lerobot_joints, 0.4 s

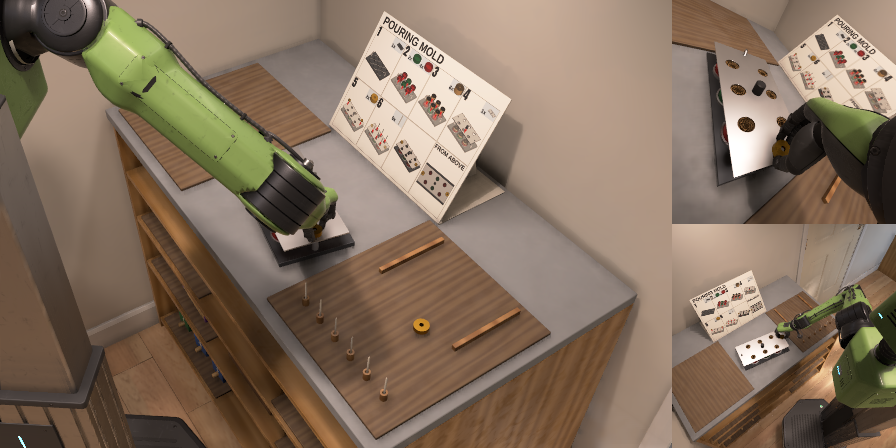R joints -43 53 98 -22 64, 275 -455 68, 4 -3 -100, 96 -28 5, 22, tips 14 27 124, 24 64 125, 6 65 125, -10 43 56. Torso joints 937. Base. Camera -799 -543 1120, 72 3 -69, 5 -100 1
{"j1.pos": -42.9, "j2.pos": 52.7, "j3.pos": 97.7, "j4.pos": -22.0, "j5.pos": 64.0, "grip.pos": 23, "thumb_x.pos": 14.4, "thumb_y.pos": 27.4, "thumb_z.pos": 124.5, "index_x.pos": 23.6, "index_y.pos": 64.5, "index_z.pos": 125.1, "middle_x.pos": 6.1, "middle_y.pos": 64.5, "middle_z.pos": 125.4, "ring_x.pos": -9.9, "ring_y.pos": 42.9, "ring_z.pos": 55.8, "t1.pos": 936.5, "forward.pos": 0.0, "left.pos": 0.0, "turn_left.pos": 0.0}

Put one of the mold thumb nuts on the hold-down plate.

{"j1.pos": -32.6, "j2.pos": 43.3, "j3.pos": 103.5, "j4.pos": -60.4, "j5.pos": 87.3, "grip.pos": 7, "thumb_x.pos": 16.4, "thumb_y.pos": 52.8, "thumb_z.pos": 116.0, "index_x.pos": 21.6, "index_y.pos": 53.5, "index_z.pos": 122.1, "middle_x.pos": 5.6, "middle_y.pos": 47.9, "middle_z.pos": 117.9, "ring_x.pos": -9.9, "ring_y.pos": 43.0, "ring_z.pos": 55.8, "t1.pos": 936.4, "forward.pos": 0.0, "left.pos": 0.0, "turn_left.pos": 0.0}
